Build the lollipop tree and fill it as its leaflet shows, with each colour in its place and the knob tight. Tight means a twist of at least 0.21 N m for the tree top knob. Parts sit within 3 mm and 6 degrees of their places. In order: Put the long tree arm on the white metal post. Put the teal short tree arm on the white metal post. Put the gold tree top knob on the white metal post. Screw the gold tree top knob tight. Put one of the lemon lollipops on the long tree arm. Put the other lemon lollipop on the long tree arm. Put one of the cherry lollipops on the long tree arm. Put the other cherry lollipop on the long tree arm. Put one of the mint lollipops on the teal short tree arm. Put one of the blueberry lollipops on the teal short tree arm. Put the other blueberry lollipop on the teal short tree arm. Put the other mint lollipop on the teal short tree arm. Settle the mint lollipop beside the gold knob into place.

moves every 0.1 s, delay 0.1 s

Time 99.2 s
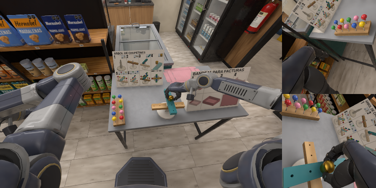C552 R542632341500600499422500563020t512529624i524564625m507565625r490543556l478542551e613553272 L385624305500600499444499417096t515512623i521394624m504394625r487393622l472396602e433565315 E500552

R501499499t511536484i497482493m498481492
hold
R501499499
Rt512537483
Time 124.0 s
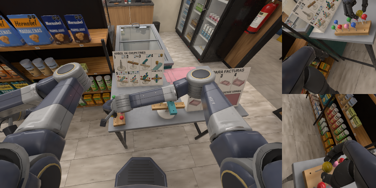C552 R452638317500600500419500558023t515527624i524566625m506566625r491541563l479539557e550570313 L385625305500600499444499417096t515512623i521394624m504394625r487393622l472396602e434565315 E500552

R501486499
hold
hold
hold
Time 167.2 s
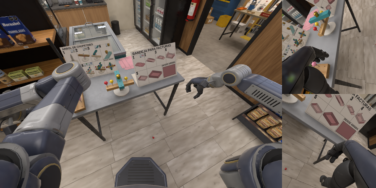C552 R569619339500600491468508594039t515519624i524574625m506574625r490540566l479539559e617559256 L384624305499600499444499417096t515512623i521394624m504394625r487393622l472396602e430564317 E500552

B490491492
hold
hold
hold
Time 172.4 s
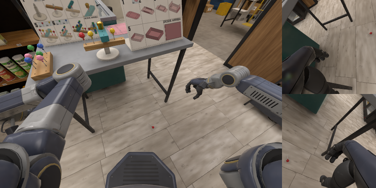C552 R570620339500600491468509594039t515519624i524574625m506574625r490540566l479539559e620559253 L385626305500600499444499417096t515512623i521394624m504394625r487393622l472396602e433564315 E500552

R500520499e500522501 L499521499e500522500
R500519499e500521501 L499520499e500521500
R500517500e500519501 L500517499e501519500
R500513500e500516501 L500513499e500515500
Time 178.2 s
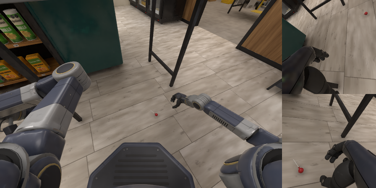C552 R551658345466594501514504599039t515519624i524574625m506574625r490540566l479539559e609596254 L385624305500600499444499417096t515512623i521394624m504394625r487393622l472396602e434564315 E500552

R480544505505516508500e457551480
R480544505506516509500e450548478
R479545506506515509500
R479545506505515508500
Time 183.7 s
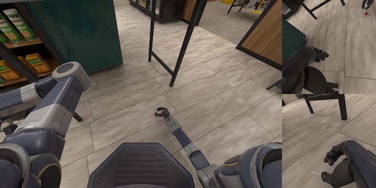C552 R530698352434562543555500584020t515530624i524564625m506565625r490540565l479539559e564631240 L385624305500600499444499417096t515512623i521394624m504394625r487393622l472396602e434564315 E500552

R500500500t500495500i500505500m500504500r500500501l500500501
R500507500t500490500i500509500m500509500
R500515499
R499518499
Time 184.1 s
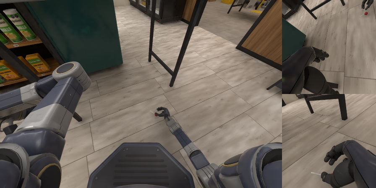C552 R530699352434562543555500584027t515526624i524569625m506569625r490540566l479539559e564631241 L385624305500600499444499417096t515512623i521394624m504394625r487393622l472396602e434564315 E500552

R500519499
R500517499
R500514499
R501513500
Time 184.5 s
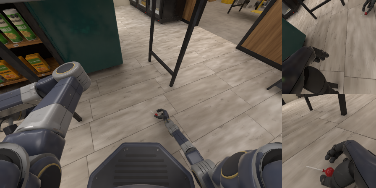C552 R530707352434561543555501584037t515521624i524573625m506573625r490540566l479539560e560632245 L385624305500600499444499417096t515512623i521394624m504394625r487393622l472396602e434564315 E500552

R501511500
R501506500
hold
R500500500
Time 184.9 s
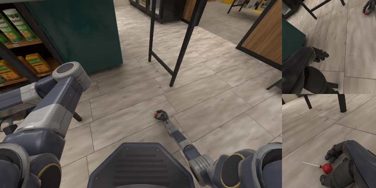C552 R530712352434561543555500584037t515521624i524573625m507573625r490540566l479539560e559632249 L385624305500600499444499417096t515512623i521394624m504394625r487393622l472396602e434564315 E500552

hold
hold
R500500499t500504500i500496500m500497500
R500500498t500512500i500488500m500489500
Rt500511500i500489500
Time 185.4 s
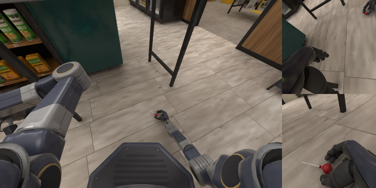C552 R531712352434561543555500584034t515523624i524571625m507572625r490540566l479539560e559632249 L385625305500600499444499417096t515512623i521394624m504394625r487393622l472396602e434564315 E500552

Rt500504499i500499499m499498499r500500499l500500499
Rt500503499i499500499m499499499r500500497l500500497
Rt500505499i499498499m499497499
Rr500500497l501500497
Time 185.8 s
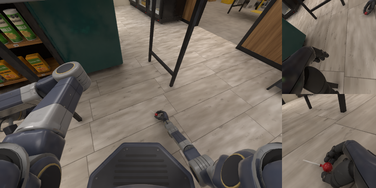C552 R530712351434561543555500584022t515529624i523565625m506567625r490540564l478539558e559632249 L385625305500600499444499417096t515512623i521394624m504394625r487393622l472396602e434564315 E500552

Rr500501498l501501498
R500501500r500501498
Ri500498500
Rl500500499
hold
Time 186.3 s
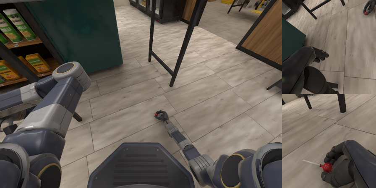C552 R530712352434561543555500584021t515529624i523564625m506566625r490541561l479540556e559632249 L385625305500600499444499417096t515512623i521394624m504394625r487393622l472396602e434564315 E500552

hold
R500499499
R500498499
R500494499
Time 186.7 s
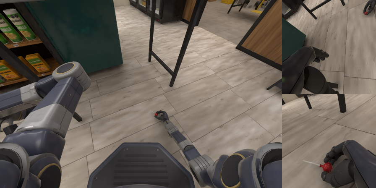C552 R530711351434562543555500584021t515529624i524564625m506566625r490541561l479540555e559632249 L385625305500600499444499417096t515512623i521394624m504394625r487393622l472396602e434564315 E500552

R500489499
R500483500
R499479500
R500476501
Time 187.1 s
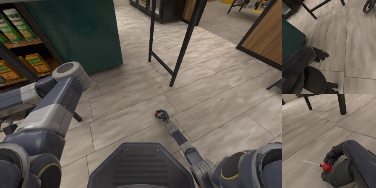C552 R530706351434562543555500584021t515529624i524564625m506566625r490541561l479540555e559632245 L385624305500600499444499417096t515512623i521394624m504394625r487393622l472396602e434564315 E500552

R500476501
R501482500
R501489499
R500495499
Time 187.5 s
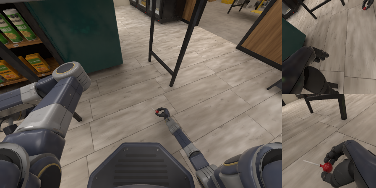C552 R530698351434562543555500584021t515529624i524564625m506566625r490541561l479540555e563632240 L385624305500600499444499417096t515512623i521394624m504394625r487393622l472396602e434564315 E500552

hold
hold
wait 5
R500499499
R499497499e496498499 L500497499e500496500
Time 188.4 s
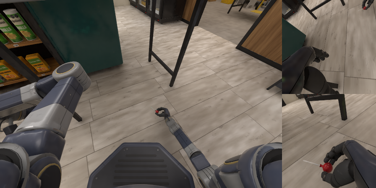C552 R530697351434562543555500584021t515529624i524564625m506566625r490541561l479540555e564631239 L385624305500600499444499417096t515512623i521394624m504394625r487393622l472396602e434564315 E500552

R499493500e496494499 L500493499e500493500
R500489500e498490500 L500489500e500490500
R500487500e499487500 L500487500e501487500
R500484499e499484500 L500484500e500484500
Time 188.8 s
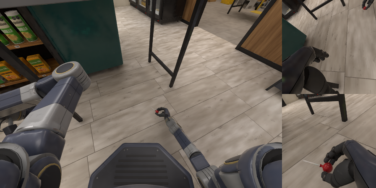C552 R530697351434562543555500584021t515529624i524564625m506566625r490541561l479540555e563632239 L385624305500600499444499417096t515512623i521394624m504394625r487393622l472396602e434565315 E500552

R500481499e500481500 L500481500e500481500
R500477500e501479500 L500478499e501480500
R500475500e503478499 L501475499e501478500
R500474499e504478499 L501474500e501477500
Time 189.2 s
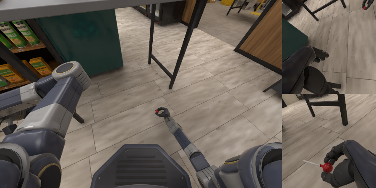C552 R530697351434561543555500584021t515529624i524564625m506566625r490541561l479540555e564633239 L385624305500600499444499417096t515512623i521394624m504394625r487393622l472396602e434565315 E500552

R500476499e503478499 L500476500e500478500
R501477500e501479500 L500477499e500479500
R500479500e500479501 L500479499e500480500
R500479500e500479501 L500479500e500480500
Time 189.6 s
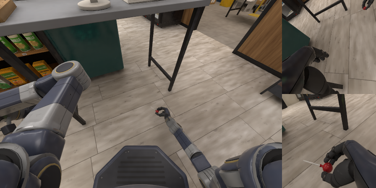C552 R530695351434562543555500584021t515529624i524564625m506566625r490541561l479540555e565632238 L385623305500600499444499417096t515512623i521394624m504394625r487393622l472396602e434564315 E500552

R500479499t499504499i500498499m501498500e500479500 L500479500e500479500
R500478499e500479500 L500478500e500479500
R500478500e500479500 L500478499e500479500
R500479500e500480501 L500479499e500480500
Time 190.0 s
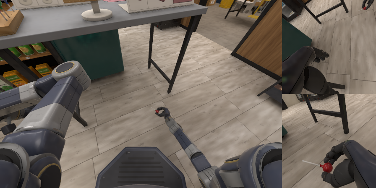C552 R530696351434562543555500584021t514529624i524564625m507567626r490541561l479540555e565632239 L385623305500600499444499417096t515512623i521394624m504394625r487393622l472396602e434564315 E500552

R500480499e499480500 L500480499e500480500
R500479499e500479500 L500479500e501480500
R500479500e500479501 L500479500e501479500
R500478500e501479500 L501478499e501479500
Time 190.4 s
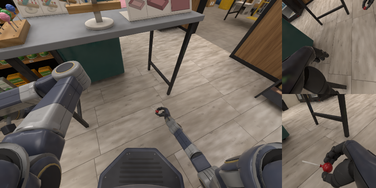C552 R530696351434562543555500584021t514529624i524564625m507567626r490541561l479540555e565632238 L385623305500600499444499417096t515512623i521394624m504394625r487393622l472396602e434565315 E500552

R500478499e501480500 L501479499e501479500
R501479499e500480500 L500479500e500480500
R501480500t501504499e499480501 L500480500e500480500
R500480500e499480501 L500480499e500480500
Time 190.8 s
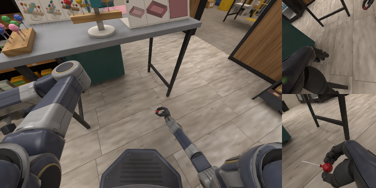C552 R530695351434562543555500584021t514529624i524564625m507567626r490541561l479540555e565632238 L385623305500600499444499417096t515512623i521394624m504394625r487393622l472396602e434564315 E500552

R499480499e500480500 L500480499e500481500
R500480499e500480500 L500480499e500481500
R501478500e501480500 L500479499e501480500
R500478500e501480500 L501479499e501480500
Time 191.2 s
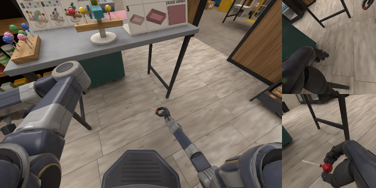C552 R530696351434562543555500584021t514529624i524564625m507567626r490541561l479540555e565632238 L385623305500600499444499417096t515512623i521394624m504394625r487393622l472396602e434564315 E500552

R500480499e500480500 L501479500e501480500
R500481499e499480501 L500480500e500480500
R500479499t502504499m499497499e500480500 L500479500e500480500
R500479499e500480500 L500480499e500481500
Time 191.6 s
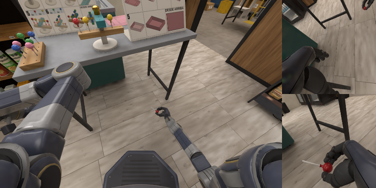C552 R530696351434562543555500584021t514529624i524564625m507567626r490541561l479540555e565632238 L385623305500600499444499417096t515512623i521394624m504394625r487393622l472396602e434564315 E500552

R501479500e500480501 L500480499e500480500
R500479500e500480501 L500479499e500480500
R500479499e501480500 L501479499e501480500
R500480499e500480500 L501480499e501480500
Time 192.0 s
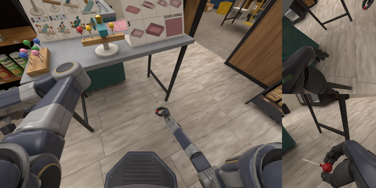C552 R530695351434562543555500584021t516529624i524564625m506566626r490541561l479540555e565632238 L385623305500600499444499417096t515512623i521394624m504394625r487393622l472396602e434564315 E500552

R501481499e499480501 L500481500e500480500
R500479499e500479501 L500479500e500480500
R500478499e500479501 L500478499e500479500
R500477500t499504499i499498500e501479500 L500478499e500479500
